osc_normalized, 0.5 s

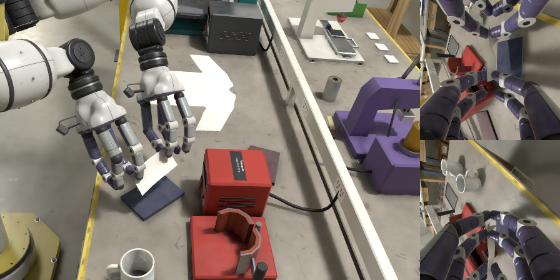R 752 91 1020, 63 -13 -76, -75 16 -64, 0, tips 30 -8 235, 29 11 235, -29 6 232, -29 -16 237. L 784 261 1026, 58 -33 -75, -75 16 -65, 5, tips 29 15 234, 29 -16 235, -29 -23 235, -29 23 234. Camera 1296 -501 1842, -35 68 -64, 83 54 12

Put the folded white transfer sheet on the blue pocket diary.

[0.000, 0.000, 0.000, 0.000, 0.000, 0.000, 1.00, 0.000, 0.000, 0.000, 0.000, 0.000, 0.000, 0.000, 0.000, 0.000, 0.000, 0.000, 0.000, 0.000, 0.000, 0.000, 0.000, 0.000, 0.000, 1.00, 0.002, -0.040, 0.003, 0.000, 0.048, 0.001, 0.000, 0.055, -0.006, 0.000, -0.044, -0.003]
